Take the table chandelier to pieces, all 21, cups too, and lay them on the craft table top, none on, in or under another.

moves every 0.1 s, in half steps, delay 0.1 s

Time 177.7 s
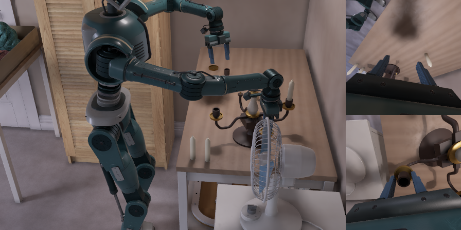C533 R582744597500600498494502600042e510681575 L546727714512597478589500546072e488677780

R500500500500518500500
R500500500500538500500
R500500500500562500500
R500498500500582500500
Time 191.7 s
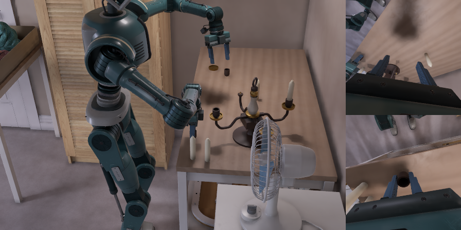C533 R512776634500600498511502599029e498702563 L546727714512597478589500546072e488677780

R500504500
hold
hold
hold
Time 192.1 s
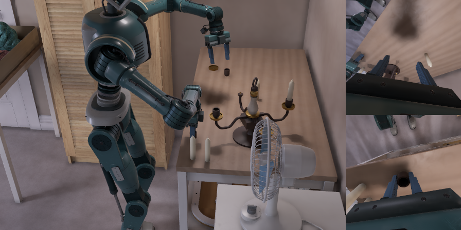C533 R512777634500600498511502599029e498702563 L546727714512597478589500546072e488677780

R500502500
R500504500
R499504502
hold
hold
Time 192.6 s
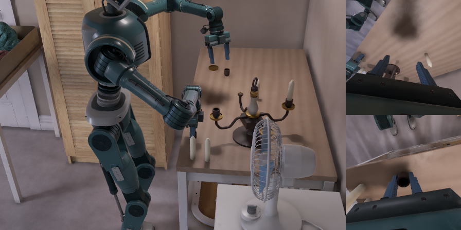C533 R512777635500600498511502599029e498702563 L546727714512597478589500546072e488677780

R500502500
hold
R500504500
R500506500
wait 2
R500508500499500498540
R500508500499500498540
R500506500500500500540
R500500500502500499534
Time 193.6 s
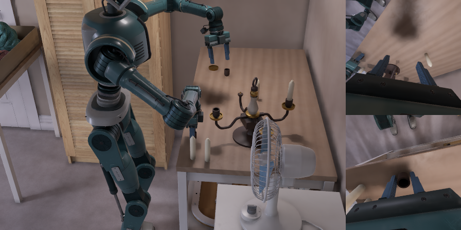C533 R511778635500600498510502599040e498703564 L546727714512597478589500546072e488677780

hold
hold
hold
hold
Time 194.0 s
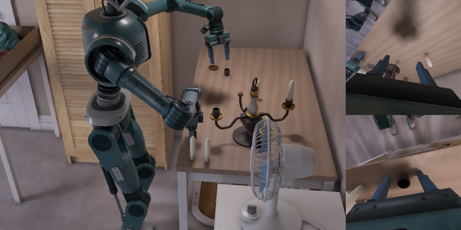C533 R511778635500600499510501599074e497703563 L546727714512597478589500546072e488677780

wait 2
R502490499
R502478499
R502466499
R500456500
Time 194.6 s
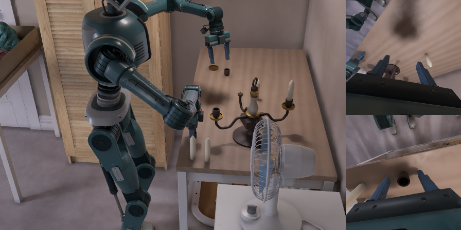C533 R512775635501600499510501599074e498701563 L546727714512597478589500546072e488677780

R500442500
R498432501
R500420500
R499412496
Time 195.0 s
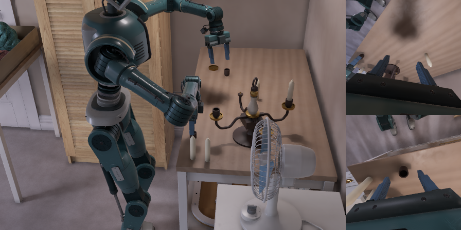C533 R512764635501600499511501599074e499696561 L546727714512597478589500546072e488677780

R499406496
R501404498
R512412491498502501500
R524430481
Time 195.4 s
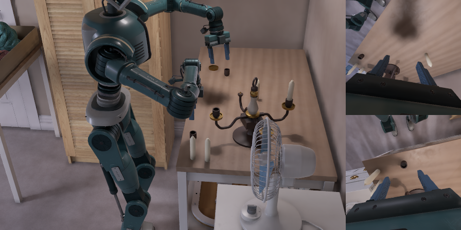C533 R512742634501600499511501599074e501685559 L546727714512597478589500546072e488677780

R546458463501504502500
R567480449501506502500
R577492440500506500500
R578496437500506500500
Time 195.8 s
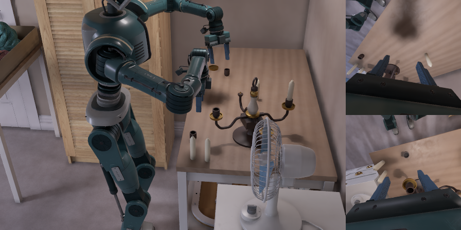C533 R523734625500600498514502599074e498680553 L546727714512597478589500546072e488677780

R578496435500506500500
R576496438499506498500
R579498441499506498500
R581500449498506499500
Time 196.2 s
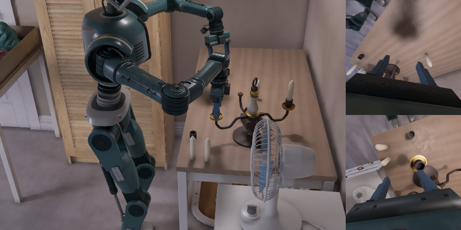C533 R539733612500600499518501598074e496679550 L546727714512597478589500546072e488677780

R588506459498506499500
R595510468500506500500
R595512474500506500500
R591512477499506498500
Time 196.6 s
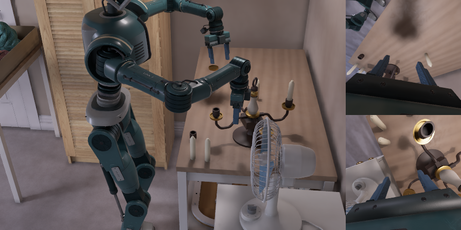C533 R556734604499600498522502598074e499679555 L546727714512597478589499546072e488677780

R583512479499506498500
R580510480499506498500
R566514484
R549520491499502498500
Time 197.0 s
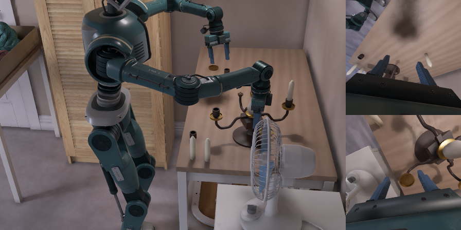C533 R576737598499600499527502596074e508679569 L546727714512597478589499546072e488677780

R530530496499502498500
R514536498
R506538498
R502534499
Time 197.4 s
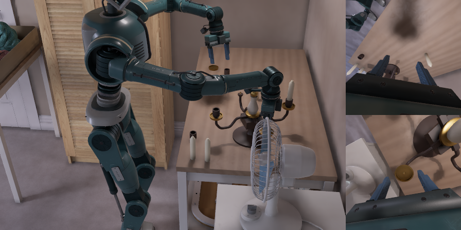C533 R581743597499600499528502596074e510682575 L546727714512597478589500546072e488677780

R502524501
R501516502
R500508500
hold
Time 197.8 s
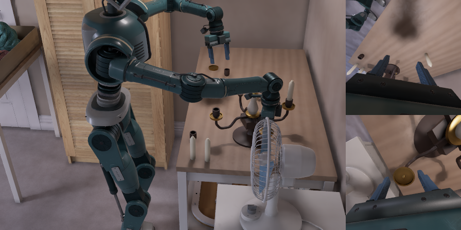C533 R582748597500600498528502596074e510684576 L546727714512597478589500546072e488677780

R500500500
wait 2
R500502500
hold
R500502500
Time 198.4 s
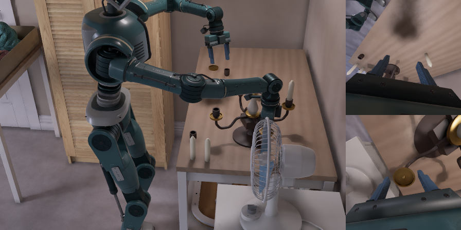C533 R582748597500600498528502596074e510684576 L546727714512597478589500546072e488677780

hold
hold
R500500500500500500497
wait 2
R500500500500500500497
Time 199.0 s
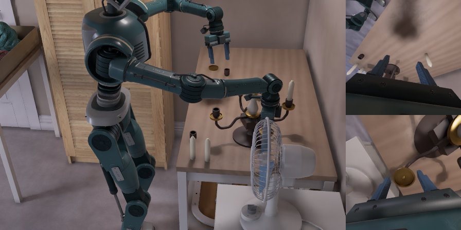C533 R582749597500600498528502596071e510684576 L546727714512597478589500546072e488677780

hold
R500500500500500500497
hold
R500500500500500500497
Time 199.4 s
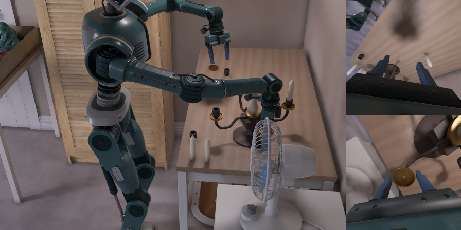C533 R582749597500600498528502596065e510684576 L546727714512597478589500546072e488677780

hold
R500500500500500500497
hold
R500500500500500500497
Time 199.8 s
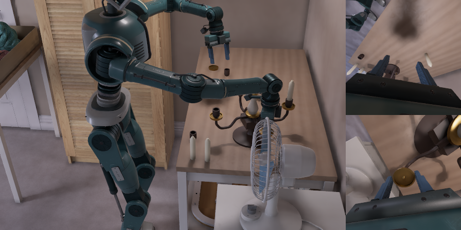C533 R582749597500600498528502596059e510684576 L546727714512597478589500546072e488677780

hold
R500500500500500500497
hold
R499500498500500500497
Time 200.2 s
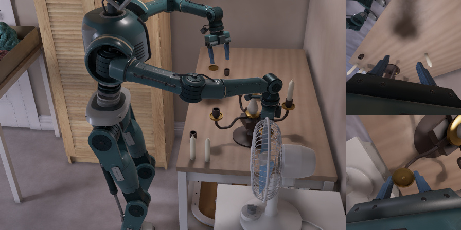C533 R582749597500600498528501596054e510684576 L546727714512597478589500546072e488677780

hold
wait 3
R500490500
R502482499
R502478499
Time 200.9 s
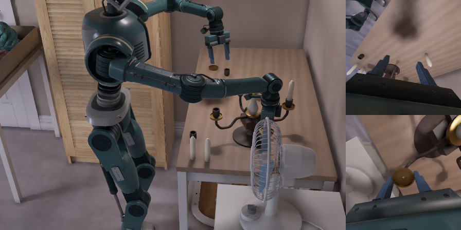C533 R582747597500600499528501596054e510683576 L546727714512597478589500546072e488677780

R502482499
R501488502
hold
hold
